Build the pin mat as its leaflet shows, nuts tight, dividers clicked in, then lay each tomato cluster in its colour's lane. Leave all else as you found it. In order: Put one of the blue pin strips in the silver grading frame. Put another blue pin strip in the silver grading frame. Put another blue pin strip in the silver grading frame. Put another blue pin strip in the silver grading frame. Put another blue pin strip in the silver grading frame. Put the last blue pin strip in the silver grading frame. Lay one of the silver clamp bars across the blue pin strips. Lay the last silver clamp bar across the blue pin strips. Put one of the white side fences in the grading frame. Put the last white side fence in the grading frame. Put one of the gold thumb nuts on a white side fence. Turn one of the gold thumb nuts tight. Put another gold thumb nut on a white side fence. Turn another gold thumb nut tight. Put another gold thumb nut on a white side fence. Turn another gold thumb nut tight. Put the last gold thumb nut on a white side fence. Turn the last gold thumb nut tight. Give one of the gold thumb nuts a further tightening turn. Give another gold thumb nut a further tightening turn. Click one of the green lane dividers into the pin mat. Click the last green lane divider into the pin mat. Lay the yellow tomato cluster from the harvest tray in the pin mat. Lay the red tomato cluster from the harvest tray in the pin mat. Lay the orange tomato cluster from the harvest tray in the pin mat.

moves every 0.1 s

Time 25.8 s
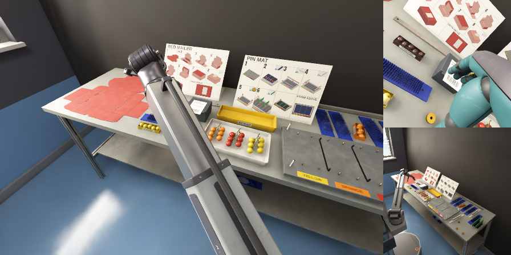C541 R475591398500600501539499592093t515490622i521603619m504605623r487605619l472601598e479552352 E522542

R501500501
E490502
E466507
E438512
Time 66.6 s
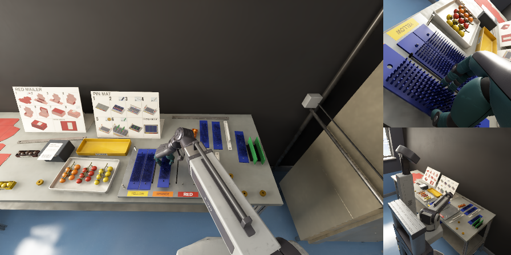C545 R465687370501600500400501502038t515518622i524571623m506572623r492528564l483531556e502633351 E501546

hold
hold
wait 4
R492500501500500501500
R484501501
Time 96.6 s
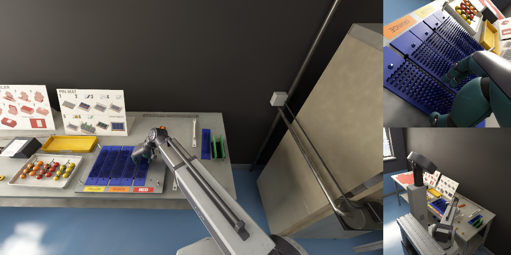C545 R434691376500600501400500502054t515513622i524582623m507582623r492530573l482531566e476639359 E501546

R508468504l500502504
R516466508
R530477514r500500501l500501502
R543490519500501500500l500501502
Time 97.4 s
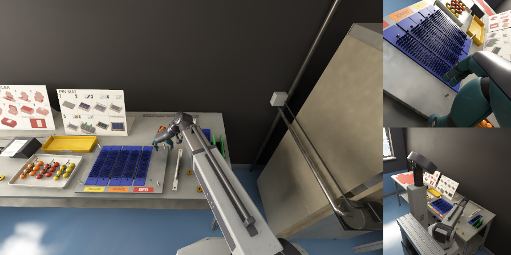C545 R463679389499600500400499504058t515511622i524584622m507584622r491531578l482532570e500628368 E501546

R549501522500501499500
R549501522
R550501521500501500500
R550500521
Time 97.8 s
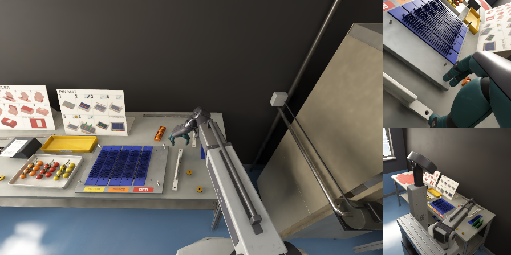C545 R487679399499600501400499506058t515511622i524584622m507584622r491531578l482532570e518628375 E501546

R549500522500501499500
R549500522
R549501521499501499500
R549501521499502499500
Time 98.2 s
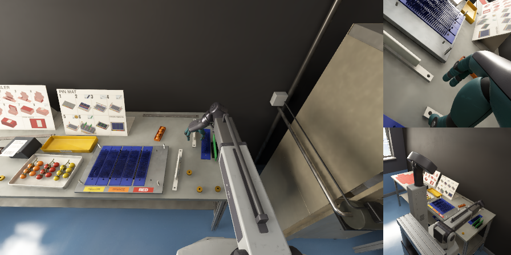C545 R508679407499600500400499507058t515511622i524584622m507584622r491531578l482532570e536628383 E501546

R549500522
R546500521500501500500
R537501516
R526501511
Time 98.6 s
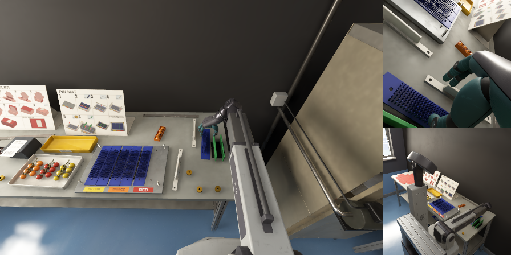C545 R526679415499600500400499509058t515511622i524584622m507584622r491531578l482532570e552629391 E501546

R514500506
hold
hold
hold
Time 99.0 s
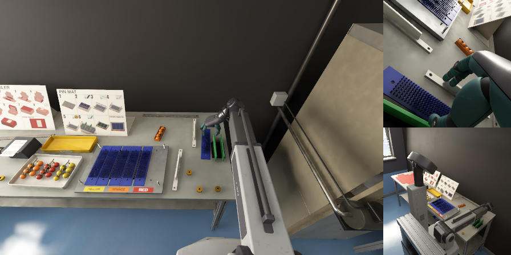C545 R528679416499600500400499509058t515511622i524584622m507584622r491531578l482532570e555628393 E501546

hold
hold
R499506511
R497513522
R495518530
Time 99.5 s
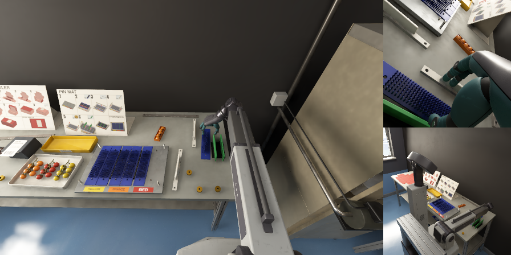C545 R527683422499600499400499508058t515511622i524584622m507584622r491531578l482532570e554631397 E501546

R495520533501500499500
R495522530
R496522523
R498522514
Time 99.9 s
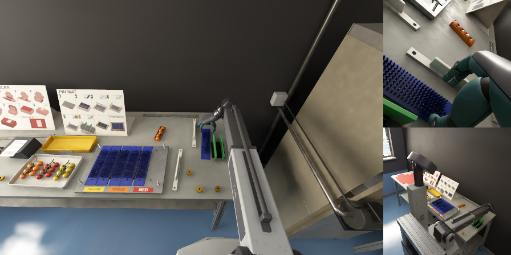C545 R525693434500600500400500508058t515511622i524584622m507584622r491531578l482532570e552639410 E501546

R500522506
R501520502
R501517501
R500510500
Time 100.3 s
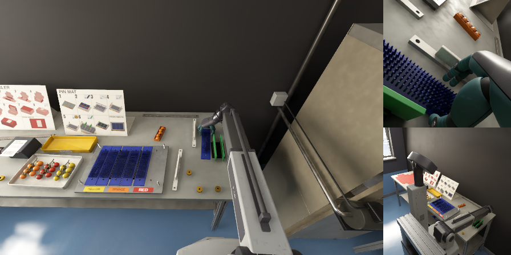C545 R525701435500600500400500508058t515511622i524584622m507584622r491531578l482532570e552647411 E501546

hold
hold
hold
R501488500
R501476501
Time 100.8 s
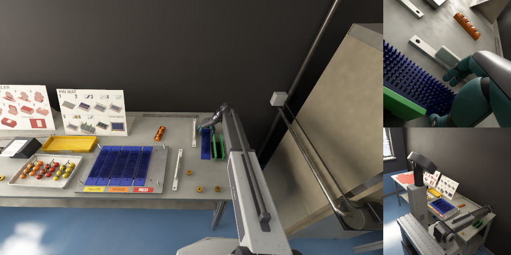C545 R525699435500600500400500508058t515511622i524584622m507584622r491531578l482532570e552646411 E501546

R501468500
R501464498
R502464491
R504468482
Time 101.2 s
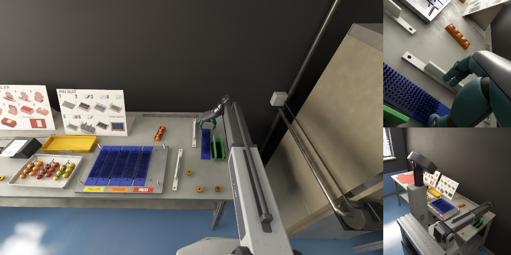C545 R525684433500600501400500509058t515511622i524584622m507584622r491531578l482532570e552632409 E501546

R507480469
R508492461
R507499466
R505500476
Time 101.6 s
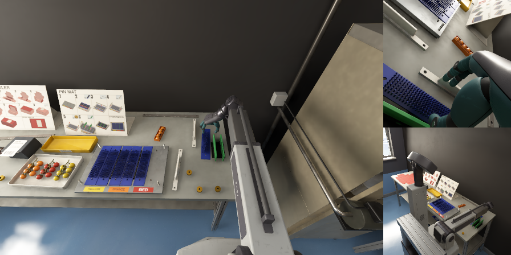C545 R528679418500600501400500509058t515511622i523584622m507584622r491531578l482532570e554628395 E501546

R503500488
hold
hold
hold
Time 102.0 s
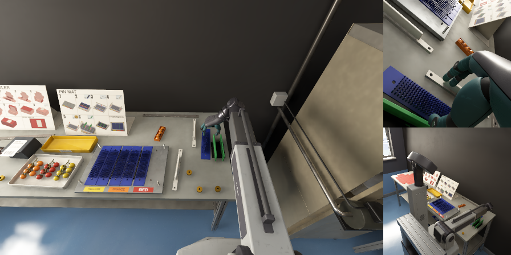C545 R529679415500600501400500509058t515511622i523584622m507584622r491531578l482532570e554628392 E501546

hold
R498507510
R496514522
R495519530
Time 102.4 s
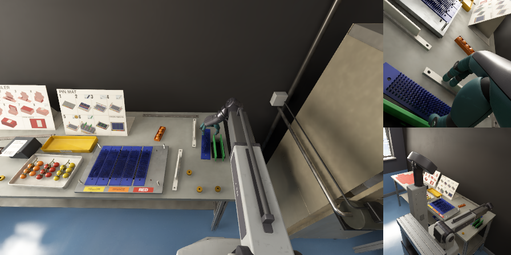C545 R528682420500600500400500508058t515511622i523584622m507584622r491531578l482532570e554630396 E501546

R495521533
R495522530
R496523525500500501500
R498522516
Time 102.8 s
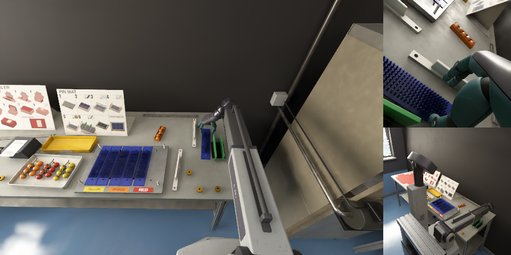C545 R526692433500600500400500508058t515511622i523584622m507584622r491531578l482532570e552639410 E501546

R499522507
R500520502
R501518500
R501511500
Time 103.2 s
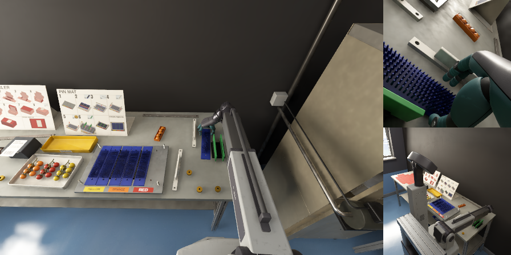C545 R525700435499600500400500508058t515511622i523584622m507584622r491531578l482532570e552647411 E501546

hold
hold
hold
R500488500
R501476500
